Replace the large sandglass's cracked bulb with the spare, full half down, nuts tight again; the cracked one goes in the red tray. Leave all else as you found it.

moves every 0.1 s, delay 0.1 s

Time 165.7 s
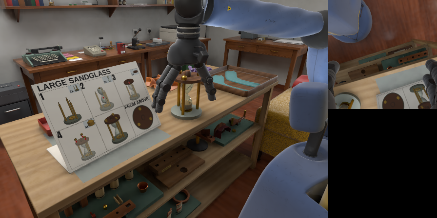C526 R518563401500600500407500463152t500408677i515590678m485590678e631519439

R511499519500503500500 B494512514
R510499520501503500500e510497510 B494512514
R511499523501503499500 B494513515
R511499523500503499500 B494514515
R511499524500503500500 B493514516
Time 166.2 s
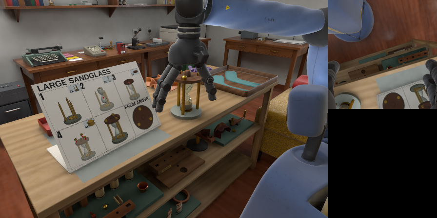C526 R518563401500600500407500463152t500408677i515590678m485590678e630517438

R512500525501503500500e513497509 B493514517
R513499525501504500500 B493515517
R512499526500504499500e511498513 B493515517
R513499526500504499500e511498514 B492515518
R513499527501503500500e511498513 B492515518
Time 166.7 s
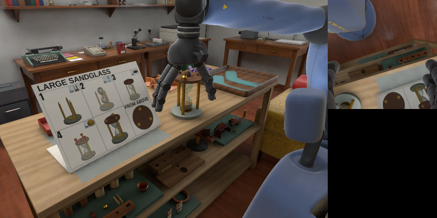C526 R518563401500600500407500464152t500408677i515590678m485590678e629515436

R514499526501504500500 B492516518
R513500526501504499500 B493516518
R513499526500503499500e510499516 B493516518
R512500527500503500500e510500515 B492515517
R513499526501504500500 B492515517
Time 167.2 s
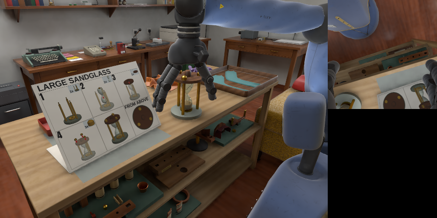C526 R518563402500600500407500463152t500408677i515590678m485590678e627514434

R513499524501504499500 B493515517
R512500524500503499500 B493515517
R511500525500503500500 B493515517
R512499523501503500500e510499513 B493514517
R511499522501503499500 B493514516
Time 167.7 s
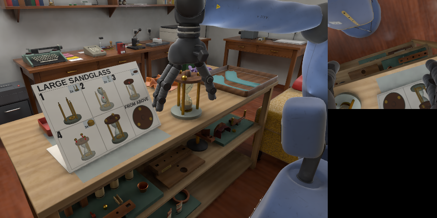C526 R518563402500600499407499464152t500408677i515590678m485590678e626513433

R510500523501503499500 B493513515
R510500521500503500500 B494513514
R510499519500503500500 B494512513
R509500518501503499500 B495511513
R508500517501503499500 B495510512
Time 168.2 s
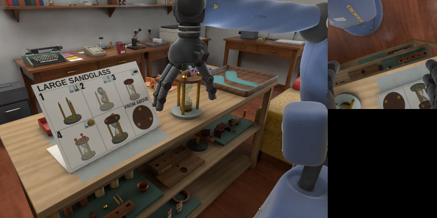C526 R518563402500600499407499464152t500408677i515590678m485590678e625513433

R507499516 B495510511
R507499513500502500500e509500505 B496509510
R507499512 B496508509
R506499511501502500500 B497507508
R505499509 B497506507
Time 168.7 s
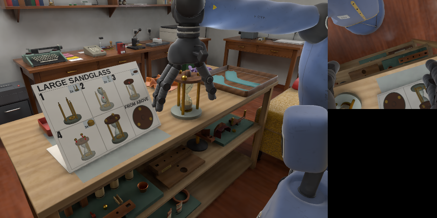C526 R518563402500600500407500464152t500408677i515590678m485590678e624513433

R503500507 B497505506
R503499506500501500500 B498504505
R503499504 B499503504
R502499503 B499502502
hold
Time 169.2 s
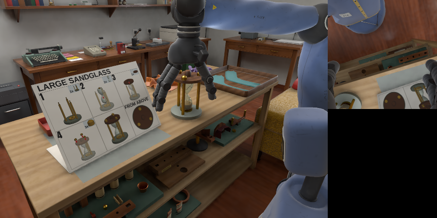C526 R518563402500600500407500464152t500408677i515590678m485590678e624514433

hold
R500500499
hold
hold
hold
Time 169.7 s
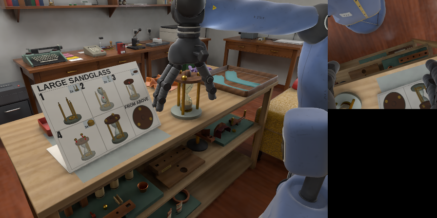C526 R518563402500600500407500464152t500408677i515590678m485590678e624514433

hold
R500496499e500497501
R500492499e500493501
R500489498e499489501
R500486498e499487500
R500483499e499483500
R500479499e500480501
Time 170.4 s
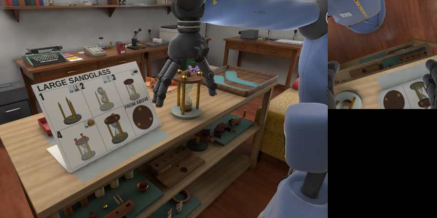C526 R518559402500600500407500464152t500408677i515590678m485590678e624510433

R500476498e500479503
R500473498e501480506
R500474499e501480506
R500476499e500480503
R500478498e499479500
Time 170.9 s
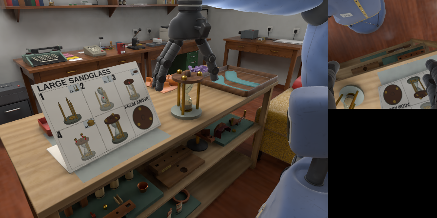C526 R518546402500600500407500464152t500408677i515590678m485590678e624499435

R500478498e500479501
R500479498e499479500
R500479499e499479500
R500478499e500479500
R500477498e500479502
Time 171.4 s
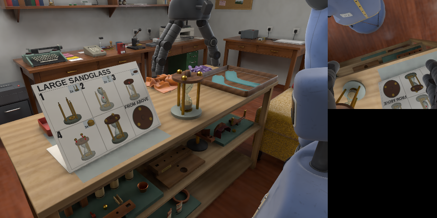C526 R518535402500600500407500464152t500408677i515590678m485590678e624488435

R500478498e499479501
R500478498e499479501
R500478498e500479500
R500479499e500479500
R500478499e500479502
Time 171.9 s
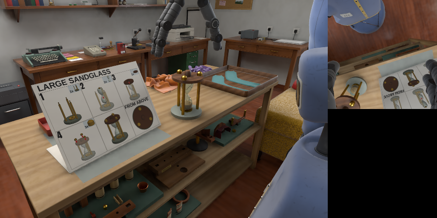C526 R518523402500600500407500464152t500408677i515590678m485590678e624476435

R500478498e499479502
R500477498e500479502
R500478498e500479501
R500478498e500479500
R500479498e499479500
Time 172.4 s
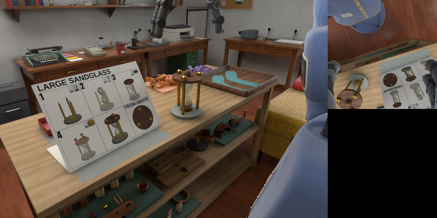C526 R518512402500600500407500464152t500408677i515590678m485590678e624465435

R500478498e499479501
R500478499e499479501
R500478499e500479501
R500477498e500480502
R500479498e499480501
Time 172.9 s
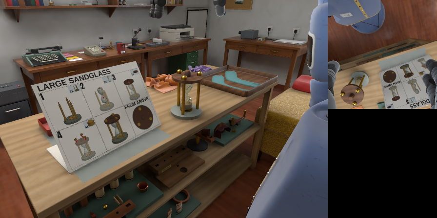C526 R518501402500600500407500464152t500408677i515590678m485590678e624453435

R500479498e499479501
R500479498e499479500
R500477498e500479502
R500478498e500479501
R500478499e500479501
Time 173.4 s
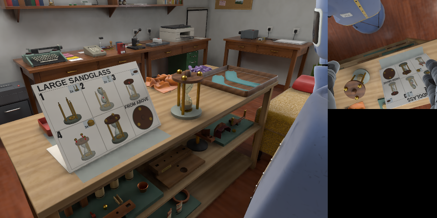C526 R518489402500600500407500464152t500408677i515590678m485590678e624442435

R500479498e499479500
R500478498e499479501
R500477498e500479501
R500478498e500479501
R500480498e499479500
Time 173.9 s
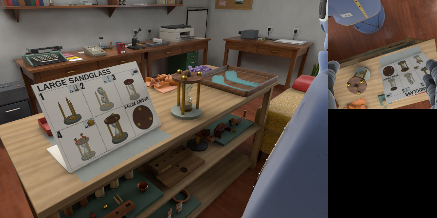C526 R518478402500600500407500464152t500408677i515590678m485590678e624430435

R500482498e498479498
R500484498e498479496
R500488498e498484498
R500491498e499491501
hold
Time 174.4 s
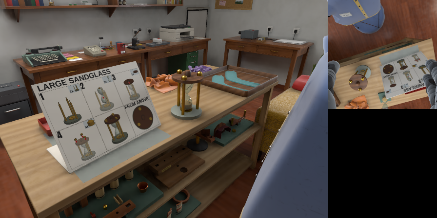C526 R518469402500600500407500464152t500408677i515590678m485590678e624420433

hold
hold
hold
hold
hold
R500499498500501500500
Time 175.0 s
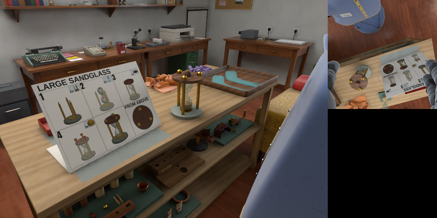C526 R518468402500600500407500464152t500408677i515590678m485590678e624419433

R500499497499503500500
R500500497499505499500
R500500497499507499500
R500500497499508499500e499501505
R500500497499509499500
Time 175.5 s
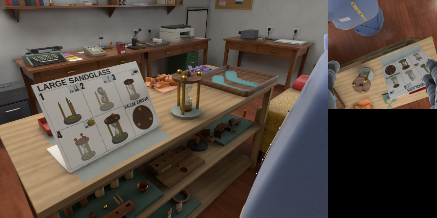C526 R518469402501600498404501472152t500408677i515590678m485590678e624419433

R500501497498511498500
R500502496497513498500e500502508
R500502496497515498500
R499502496498516497500
R499501495498517497500e500502508
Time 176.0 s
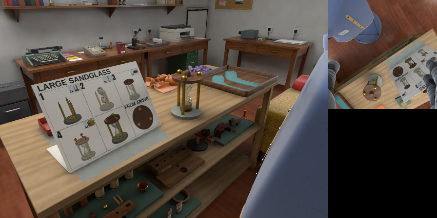C526 R518470401504600493400504495152t500408677i515590678m485590678e624419436

R499502495497519497500
R499503495497521496500
R499503495497522496500e500502510
R498502496497523495500
R497503496496524495500
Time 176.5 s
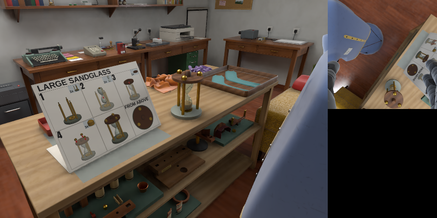C526 R518472399508599486406512532152t500408677i515590678m485590678e624420439

R496504496496525494500
R496503495497527494500
R495504496497528493500e502501506
R495504496497529493500e501502507
R494505498498530492500
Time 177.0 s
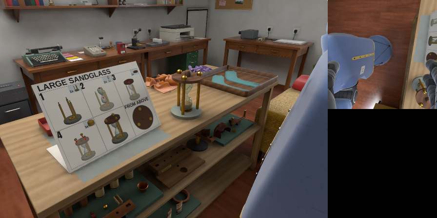C526 R515474397511596475435526572152t500408677i515590678m485590678e625422445

R493505498498532491500
R493505498497532491500
R492506499498533491500
R492506500498534490500
R491507500498535489500e501504510
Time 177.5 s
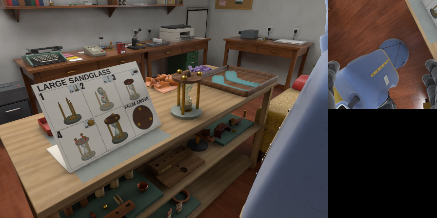C526 R511478398510593465493536593152t500408677i515590678m485590678e626423450

R490508502498535488500
R489509503498535487500
R489509504498536487500
R490510506499536487500
R490511507499537486500e504502508
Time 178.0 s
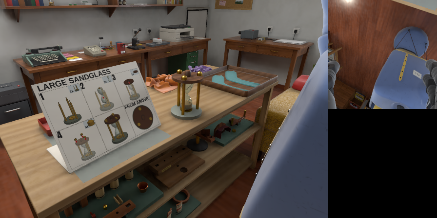C526 R506483400506589456560532573152t500408677i515590678m485590678e626426457

R489512508499537486500
R489512509499537485500
R490513511498537485500
R490514513498538485500e505505510
R491515514499538485500
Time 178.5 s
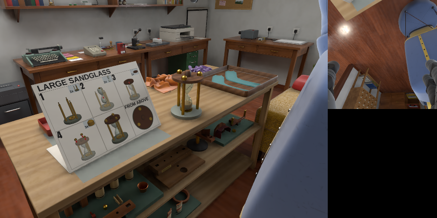C526 R500490406499587451598509515152t500408677i515590678m485590678e627429464

R492516514499537484500
R493517516499537484500
R493517518499537484500
R495518518500537484500
R496518519500537484500
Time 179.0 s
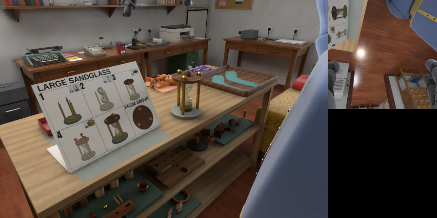C526 R496500416491587451583479448152t500408677i515590678m485590678e628432470

R497518520499537485500
R499519521499536485500
R501520522500536485500
R501519522500535486500
R503519522500534486500
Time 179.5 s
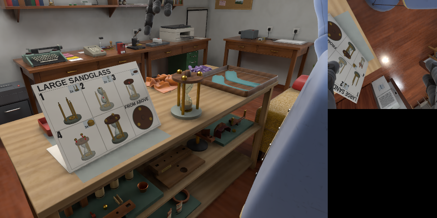C526 R495510428486589457522461411152t500408677i515590678m485590678e630436476

R505520522501534486500
R506519522501534487500
R507517522501533488500
R509517523501532488500
R510517522502531489500
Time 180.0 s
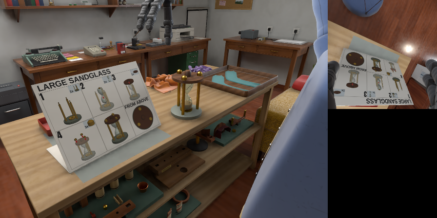C526 R498521441484593467456463418152t500408677i515590678m485590678e632439481

R511517521502530489500
R511516520502529490500
R512515520502528491500e501506508
R513514520503527491500
R514513519503526492500e500505507
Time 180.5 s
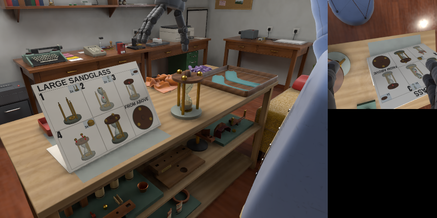C526 R504531454486596477414476455152t500408677i515590678m485590678e633442485

R514512518503525492500
R514511517503524493500
R514511516503523493500e500505506
R514510515503522494500
R514508514504520494500
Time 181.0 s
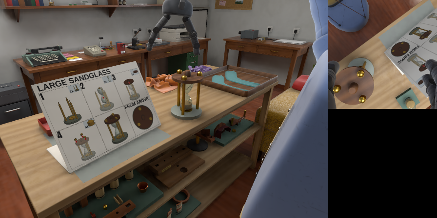C526 R512538464490599486401490498152t500408677i515590678m485590678e634444489

R513507513504518495500e499503504
R513506511503517495500
R512506511503516496500
R511505509503514496500e499503504
R511504508503513496500
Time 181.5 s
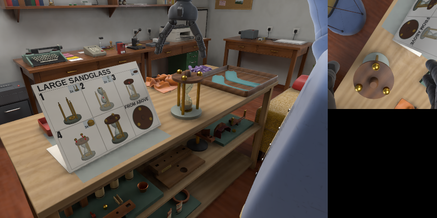C526 R519542472495600494405497531152t500408677i515590678m485590678e635446491

R509503507503512497500
R508502506503510498500e500504504
R507502505502508498500
R507502504502507498500
R505501503502506498500
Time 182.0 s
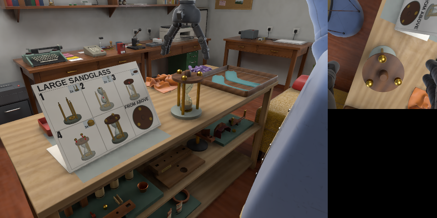C526 R523544477499600498412500548152t500408677i515590678m485590678e636448493

R504500501501504499500
R502500500501502499500
hold
R500499498500501500500
hold
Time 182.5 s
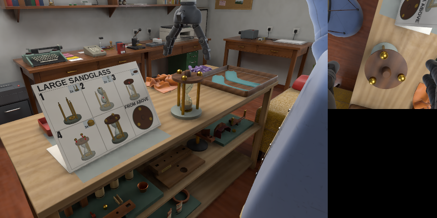C526 R525545478500600500415500553152t500408677i515590678m485590678e635448493

hold
hold
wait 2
R500498497
hold
hold
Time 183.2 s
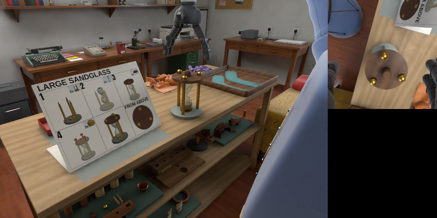C526 R525544477500600500416500554152t500408677i515590678m485590678e636448493

hold
Rt500506500i500494500m500494500
R500501498t500512500i500488500m500488500
R500504498t500511500i500489500m500489500
R499506499500501500500t500510499i500490499m500490499
R499508499500502500500t500507500i500489500m500489500
R500510499501502500500t500506500i500489500m500489500
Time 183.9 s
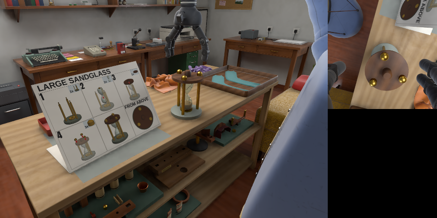C526 R525546477500600500416500554133t500421677i515577678m485577678e635449494

R500511499501502500500t500506500i500488500m500488500
R500512499500502500500t500507500i500489500m500489500
R500513500500502500500t500507500i500489500m500489500
R500513500500502500500t500508500i500488500m500488500
R500512499500502500500t500508500i500488500m500488500
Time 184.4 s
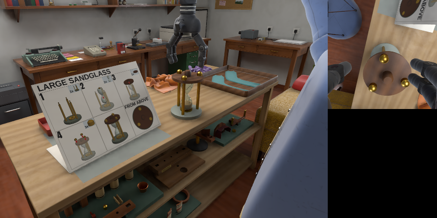C526 R525553478500600500418500557106t500432677i515560678m485560678e634452498

R499511498t500509500i500488500m500488500
R499509498500501500500t500509500i500488500m500488500
R500507499500502500500t500509500i500488500m500488500e500503504
R500505499t500509500i500488500m500488500
R500502498t500511500i500488500m500488500
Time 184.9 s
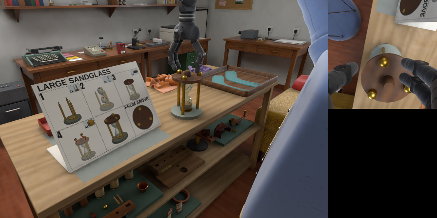C526 R524559478501600500420501560075t500445677i515542678m485542678e632454500

R500500498t500511500i500488500m500488500
Rt500512500i500494500m500494500
Rt500512500i500496500m500496500
Rt500513500
Rt500504499i500496499m500496499
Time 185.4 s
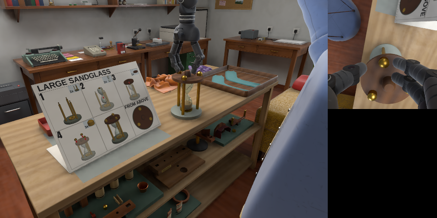C526 R524560478500600500420501560044t500462677i515528678m485528678e632455501

Rt500512496i500489497m500489497
Rt500503499i500498499m500498499
Rt500511498i500495499m500495499
Rt500499502i500506502m500506502
hold
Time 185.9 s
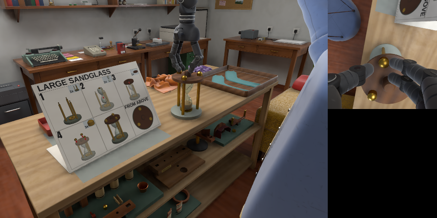C526 R524560478500600500420501560026t500474675i515522677m485522677e632455501

Ri500505501m500505501
R500500498
R500501498
R501503498
R501506499
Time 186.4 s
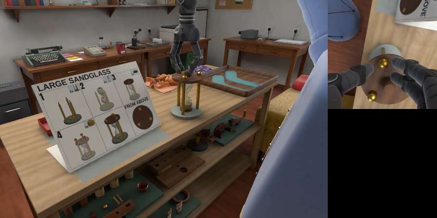C526 R524561478500600500420501560032t500472677i515526678m485527678e632455501

R501508499
R500509498
R500509498
R500508498
R500507498
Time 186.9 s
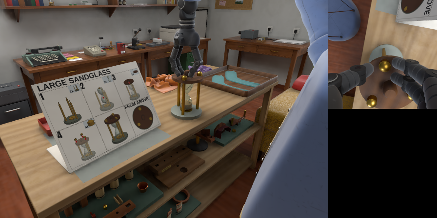C526 R525565478501600500420501560032t500472677i515527678m485527678e631457503

R501505498
hold
R500500499
hold
hold
hold
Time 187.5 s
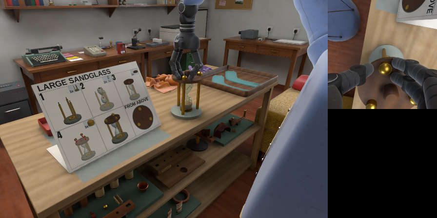C526 R525568478501600500420501560032t500472677i515527678m485527678e630458504

Rt500505500i500495500m500495500
hold
Rt500505500i500495500m500495500
Rt500505500i500495500m500495500
Rt500505500i500495500m500495500
Rt500505500i500499500m500495500
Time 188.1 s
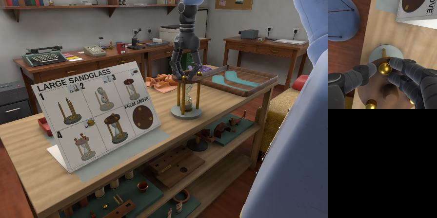C526 R525568478500600500420501560021t500478677i515522678m485521678e630458504

Rt500505500i500501500m500499500
Rt500505500
Rt500504498i500495498m500495498
Rt500512494i500487495m500487495
Rt500520490i500480493m500481493
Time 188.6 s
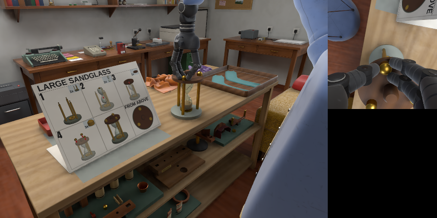C526 R525568478500600500420500560014t500484677i515521678m485520678e630458504

Rt500521489i500481493m500480492
hold
Rt500521490
hold
hold
R500498498500497500500e502499499
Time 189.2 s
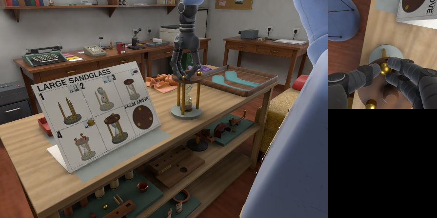C526 R525568478500600500420501560010t500485675i515518677m485517678e630458504

R500499499500492500500
R500498499500487500500
R500498499500484500500
R500498499501483500500
R500499499501483500500e502497497
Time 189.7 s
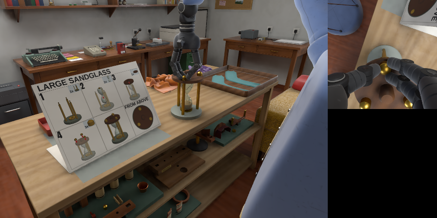C526 R525568478501600499411501545009t500485675i515517677m485516677e630458504

R500499499500483500500
R500499499500483500500
R500499499500482500500
R500498499500482501500e502497498
R499498499500483501500
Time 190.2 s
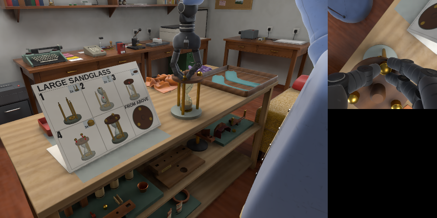C526 R525568478501600500401501515009t500485675i515517677m485516677e631456502

R499499498500483500500
R499499499500482500500
R499499499501482500500t500517492i500488495m500486494
R500500499501483500500t500513494i500491497m500490496e501498498
R500501499500483500500t500509496i500495499m500494498
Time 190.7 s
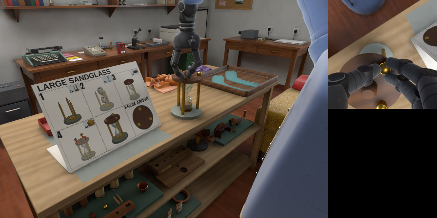C526 R525567479500600500402500482006t500486675i515515677m485514677e631455501

R500501499500483500500t500505498i500498500m500497499
R500501499500482500500t500502499i500501500m500500501
R499501498500482500500e499506505
R499501498500483500500m500499500e498511511
R500501499500483500500t500503499
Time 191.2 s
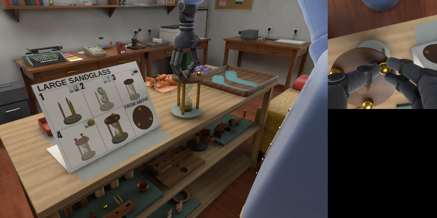C526 R525567479500600500413500451009t500484676i515516677m485515677e631454500

R500501499500483500500i500500501
R500501498501482500500
R500501499501483500500
R500501499500486499500
R499501499500490499500
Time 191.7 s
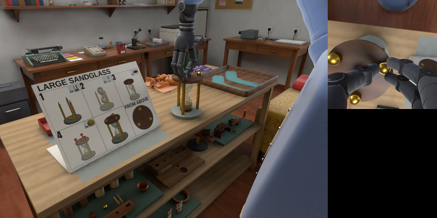C526 R524567479499600500433500426009t500484676i515516677m485515677e631455501

R500501498500495500500
R500501498
hold
hold
R500501498500496499500
